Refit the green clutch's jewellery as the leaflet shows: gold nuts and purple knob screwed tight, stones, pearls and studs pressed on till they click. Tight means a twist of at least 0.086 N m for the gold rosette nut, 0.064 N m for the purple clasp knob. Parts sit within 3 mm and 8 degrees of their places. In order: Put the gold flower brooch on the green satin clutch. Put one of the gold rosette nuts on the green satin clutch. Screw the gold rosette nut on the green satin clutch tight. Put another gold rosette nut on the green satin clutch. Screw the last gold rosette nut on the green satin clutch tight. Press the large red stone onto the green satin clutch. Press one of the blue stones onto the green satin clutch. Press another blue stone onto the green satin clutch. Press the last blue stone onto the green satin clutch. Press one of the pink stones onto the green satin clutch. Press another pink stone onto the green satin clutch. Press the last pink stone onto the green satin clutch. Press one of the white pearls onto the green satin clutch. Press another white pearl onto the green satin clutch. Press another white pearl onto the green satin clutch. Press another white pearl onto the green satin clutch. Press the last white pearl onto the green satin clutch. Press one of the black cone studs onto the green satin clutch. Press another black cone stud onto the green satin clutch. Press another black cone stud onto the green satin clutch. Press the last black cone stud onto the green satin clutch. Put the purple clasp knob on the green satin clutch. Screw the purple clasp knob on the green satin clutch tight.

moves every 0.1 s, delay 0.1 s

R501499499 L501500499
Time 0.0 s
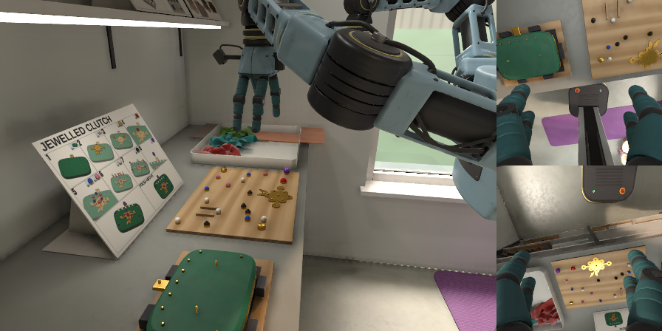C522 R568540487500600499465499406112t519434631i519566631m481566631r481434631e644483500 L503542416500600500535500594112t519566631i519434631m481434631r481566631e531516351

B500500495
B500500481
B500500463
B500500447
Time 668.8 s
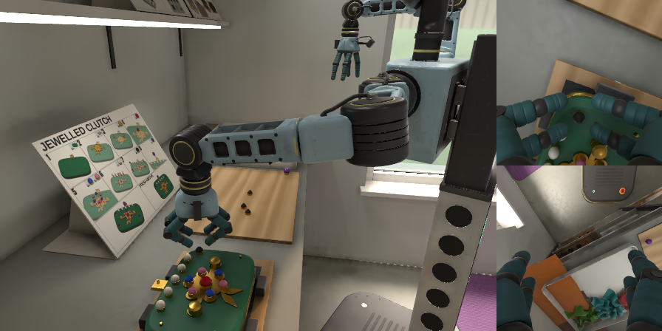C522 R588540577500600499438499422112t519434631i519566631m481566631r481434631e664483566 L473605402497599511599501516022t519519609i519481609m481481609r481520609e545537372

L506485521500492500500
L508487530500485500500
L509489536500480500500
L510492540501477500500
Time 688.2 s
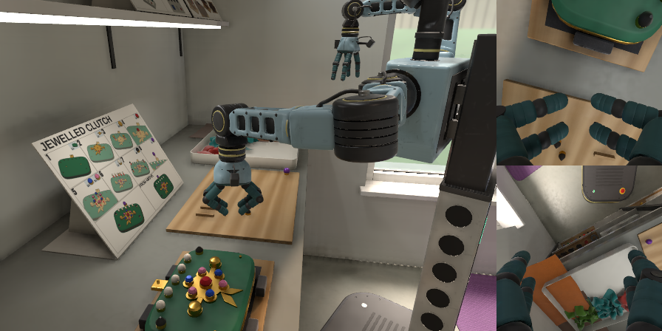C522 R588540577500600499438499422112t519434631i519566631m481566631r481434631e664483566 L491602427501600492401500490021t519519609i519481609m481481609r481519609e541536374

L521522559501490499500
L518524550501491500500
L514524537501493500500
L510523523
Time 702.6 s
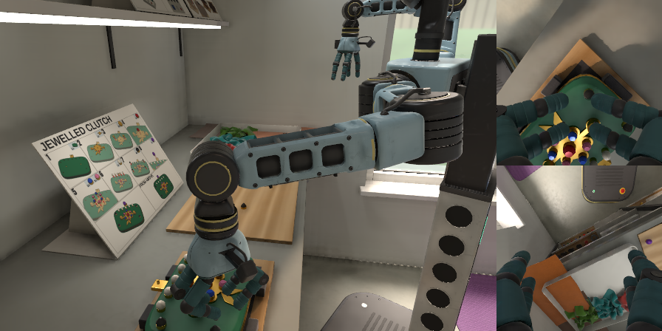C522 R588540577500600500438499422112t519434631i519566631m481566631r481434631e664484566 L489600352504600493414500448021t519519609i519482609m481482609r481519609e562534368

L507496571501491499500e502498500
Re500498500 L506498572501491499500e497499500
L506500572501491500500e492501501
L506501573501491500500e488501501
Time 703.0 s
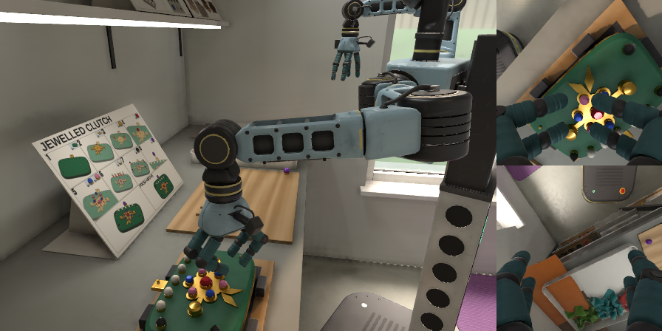C522 R588540577500600499438499422112t519434631i519566631m481566631r481434631e664484566 L491598373505600493419500441022t519519609i519481609m481481609r481519609e564533368

L507503574501491500500e481502503
L507504574501490499500e476503504
L507505574502490499500e471504506
L507505573502491500500e467505508
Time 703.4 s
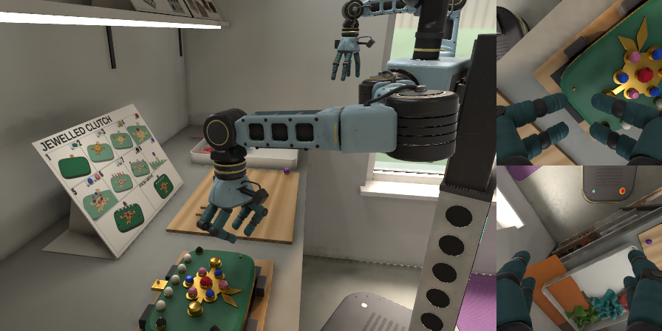C522 R588540577500600499438499422112t519434631i519566631m481566631r481434631e664483566 L492598397505600493426499433022t519519609i519481609m481481609r481519609e558534369

L508506572501491500500e463505511
L508507572501491500500
L508508572501491500500
L508509572501491500500
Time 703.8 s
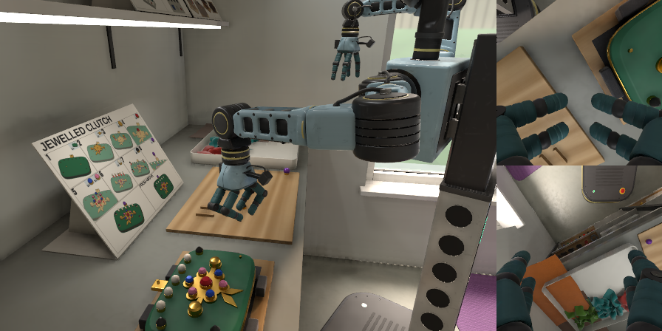C522 R588540577500600499438499422112t519434631i519566631m481566631r481434631e664483566 L494600420506600494433500425022t519519609i519481609m481481609r481519609e547535372

L509511571501491500500
L510515570501491500500
L510518568501491500500
L509521560502491500500
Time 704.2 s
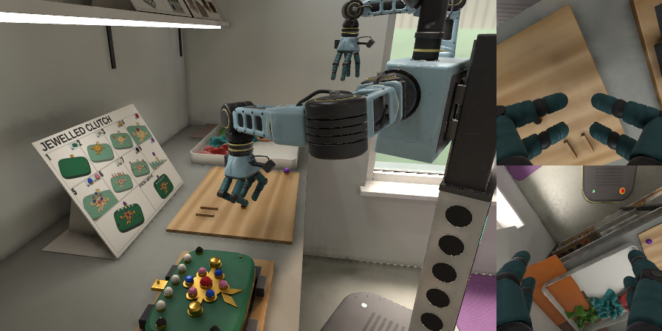C522 R588540578500600499438499422112t519434631i519566631m481566631r481434631e664483566 L496604443506600495441500419022t519519609i519481609m481481609r481519609e531537380

L508524550502493500500
L507524534501495500500
L505522520
L503516509
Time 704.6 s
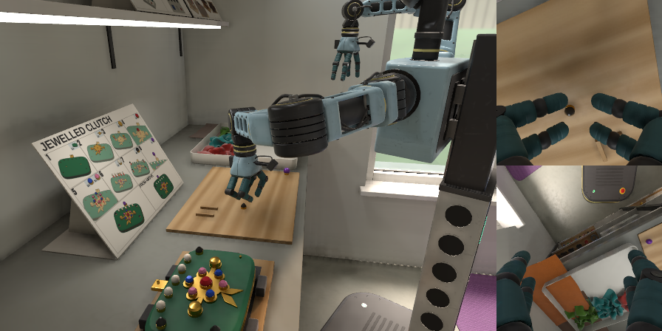C522 R588540578500600499438499422112t519434631i519566631m481566631r481434631e664483566 L499611460507600496448500414022t519519609i519481609m481481609r481519609e519541391

hold
L501503501
hold
hold
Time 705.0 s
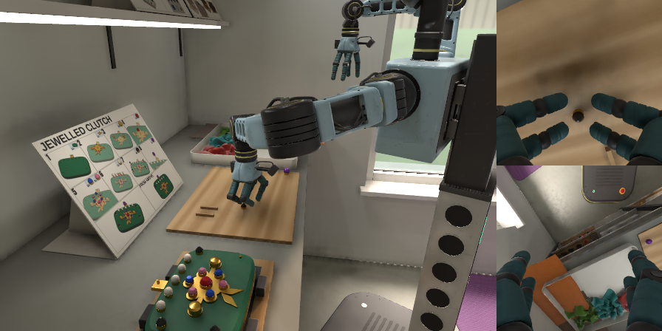C522 R588540578500600499438499422112t519434631i519566631m481566631r481434631e664483566 L499615462507600496449500414022t519519609i519481609m481481609r481519609e517542393

L501501500
L501503500
L500507500
L500509500
L500509500
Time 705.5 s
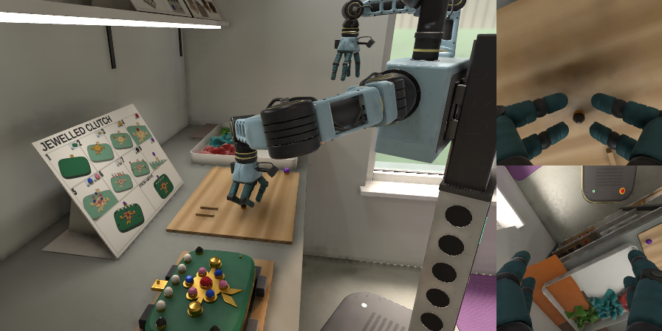C522 R588540578500600499438499422112t519434631i519566631m481566631r481434631e664483566 L499616463507600496449500414022t519519609i519481609m481481609r481519609e517542394

L501507500
L501504500
hold
hold
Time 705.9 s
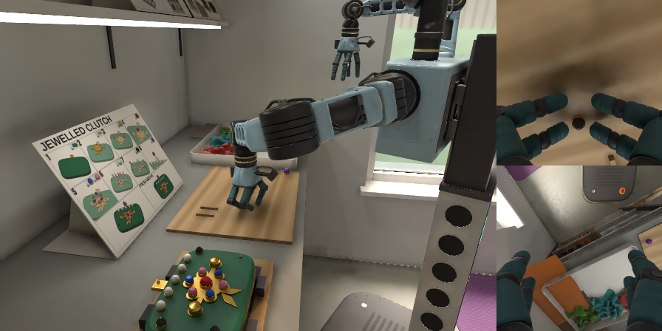C522 R588540578500600499438499422112t519434631i519566631m481566631r481434631e664483566 L499619463507600496449500414022t519519609i519481609m481481609r481519609e517543394

hold
L501500500t500495500i500505500m500505500r500495500
L501501501
Lt500495500i500505500m500505500r500495500
Lt500495500i500505500m500505500r500495500
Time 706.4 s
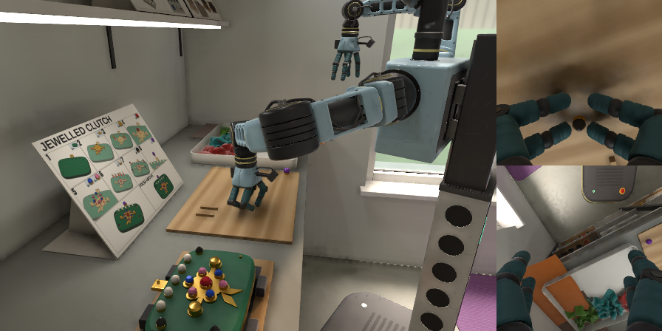C522 R588540578500600499438499422112t519434631i519566631m481566631r481434631e664483566 L499620463507600496449500414014t519515609i519485609m481485609r481515609e517543394

Lt500495500i500505500m500505500r500495500
Lt500495500i500505500m500505500r500495500
Lt500495500i500505500m500499500r500500499
Lt500495500i500505500m500499500r500501500
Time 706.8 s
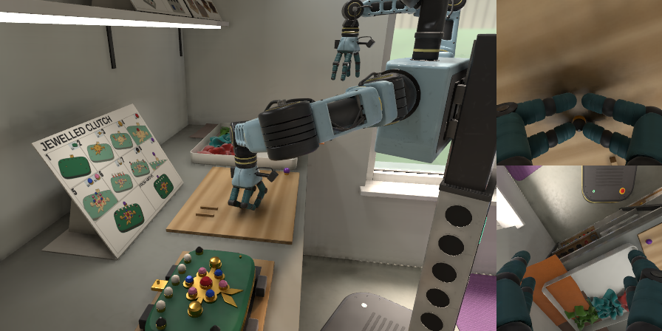C522 R588540578500600499438499422112t519434631i519566631m481566631r481434631e664483566 L499620463507600496449500414003t519509609i519490609m481489610r481512610e517543395

Lt500497500i500503500m500501499r500499499
Lt500500499i500502498m500504498r500496498
Lt500500498i500503497m500506497r500494497
Lt500499498
Lt500498499i500503498m500506498r500494498
Lt500498499i500503498r500494497
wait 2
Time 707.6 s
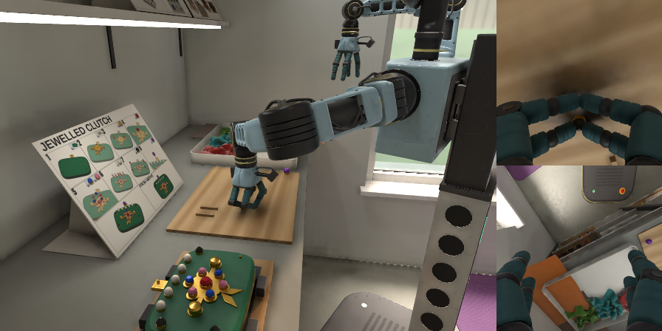C522 R588540578500600499438499422112t519434631i519566631m481566631r481434631e664483566 L499620463507600496449500414000t519506608i519494608m481489610r481511610e517543395

L501499499m500505497
L501497499
L501493499
L501490500
L501491500
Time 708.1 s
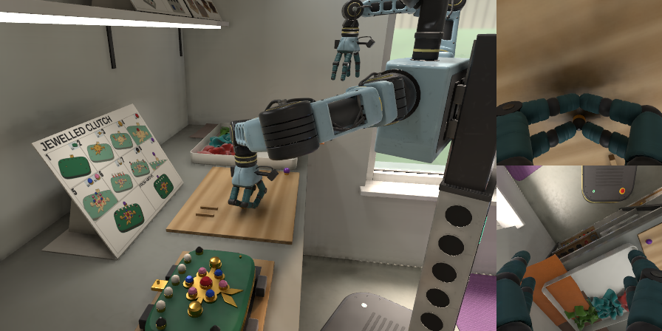C522 R588540578500600499438499422112t519434631i519566631m481566631r481434631e664483566 L499618463507600496449500414000t519506608i519494608m481489610r481511610e517543394

hold
L501498500
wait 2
L501496499
L501491497
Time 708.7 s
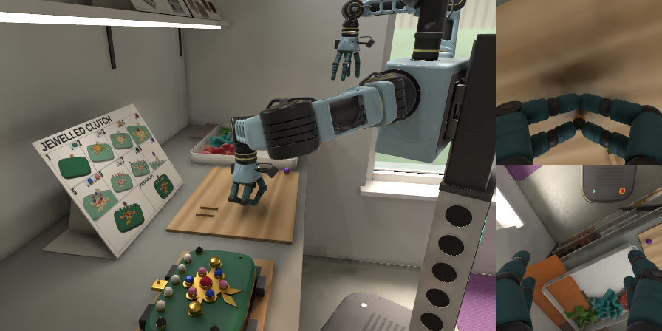C522 R588540578500600499438499422112t519434631i519566631m481566631r481434631e664483566 L499617463507600496449500414000t519506608i519494608m481489610r481511610e517542394

L500486492500499500500
L500484486500498500500
L499482480501495500500
L499482474500492500500
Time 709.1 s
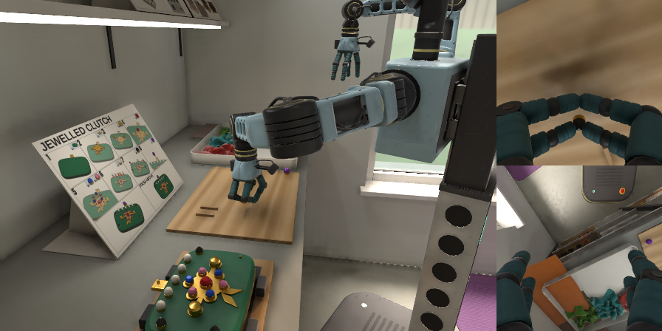C522 R588540578500600499438499422112t519434631i519566631m481566631r481434631e664483566 L499613461507600496450500414000t519506608i519494608m481489610r481511610e519541392

L500482466500488500500
L500483460500486500500
L501483456500485500500e535493471
L501485454500485500500e537494473
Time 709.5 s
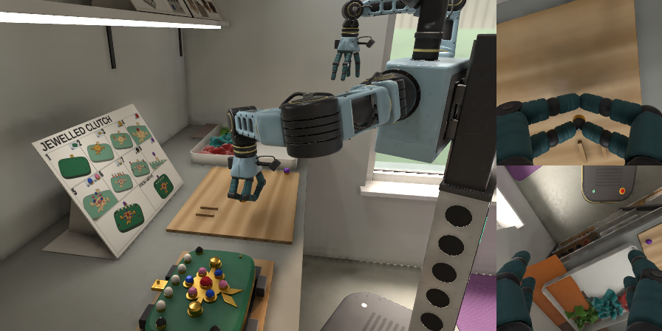C522 R588540578500600499438499422112t519434631i519566631m481566631r481434631e664483566 L499608451507600498460501408000t519506608i519494608m481489610r481511610e526538384

L500486454500485500500e538496476
L500488454500484500500
L500489454499484500500
L501490454499484500500
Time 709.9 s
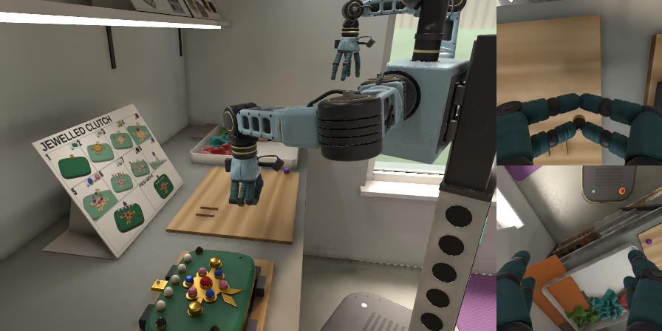C522 R588540577500600499438499422112t519434631i519566631m481566631r481434631e664484565 L498603436507600500476501403000t519506608i519494608m481489610r481511610e539536375

L502491453499484500500
L502492453499485501500e536497488
L502493452499484501500e536499490
L502494452500485501500
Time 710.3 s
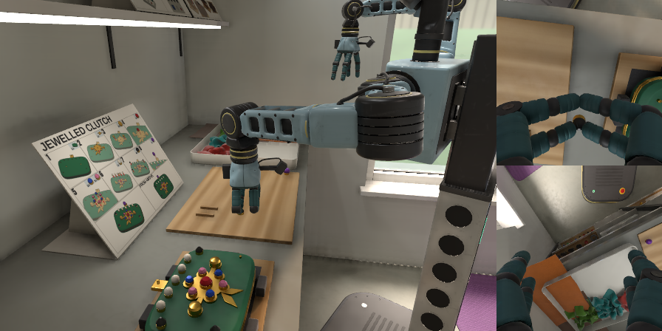C522 R588540578500600499438499422112t519434631i519566631m481566631r481434631e664484566 L498600421507600501494501400000t519506608i519494608m481489610r481511610e551534370

L502497452500484500500
L502498454500485500500
L503503458499486500500
L504508463499487500500
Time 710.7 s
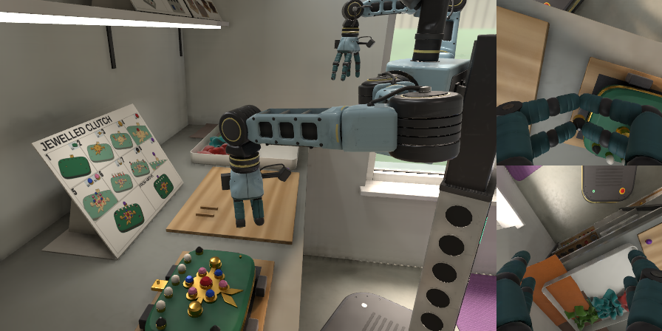C522 R588540577500600499438499422112t519434631i519566631m481566631r481434631e664484565 L499599406506600502511502401000t519506608i519494608m481489610r481511610e562533368

L503514473499490500500e510501499
L502518483499493500500e505503499
L501518492
L501515497
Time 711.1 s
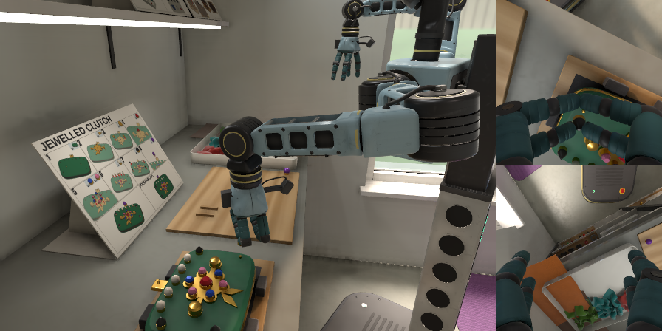C522 R588540577500600499438499422112t519434631i519566631m481566631r481434631e664483566 L499603396506600502524501403000t519506608i519494608m481489610r481511610e566533368

L501509499
hold
hold
Lr500495497
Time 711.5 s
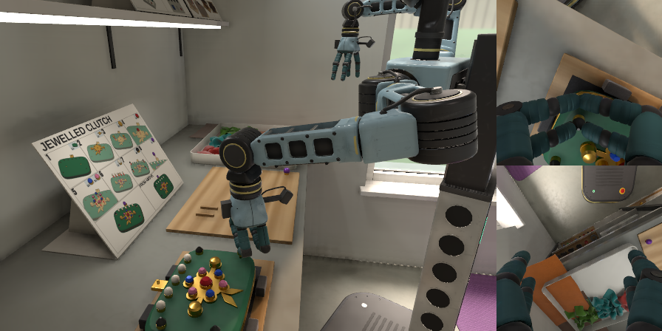C522 R588540577500600499438499422112t519434631i519566631m481566631r481434631e664483566 L499607395506600502525500403000t519506608i519494608m481489610r481510609e566534368

hold
hold
L501500500
L501501500
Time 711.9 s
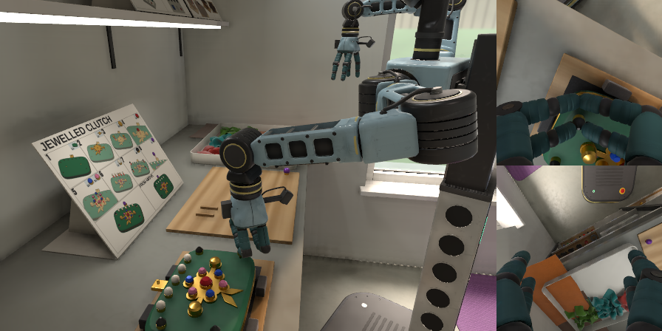C522 R588540577500600499438499422112t519434631i519566631m481566631r481434631e664483566 L499607395506600502525500403000t519506608i519494608m481489610r481510610e566534368

L501502500
L501503500
hold
L501502500
